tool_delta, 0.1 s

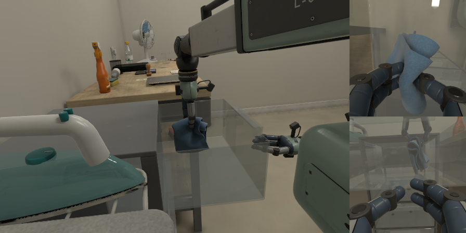R 257 362 631, -99 -10 -7, -7 0 100, 7, tips 0 -12 145, 12 11 147, -12 11 147. L 32 269 653, 0 100 5, 7 5 -100, 7, tips 0 13 146, 12 -11 147, -12 -12 147. Camera 1092, -3 35 94, 100 8 0

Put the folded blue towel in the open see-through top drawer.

R500500500500500500501t500500500i500500500m500500500 L501489494491499500493t500496498i500503499m500503499
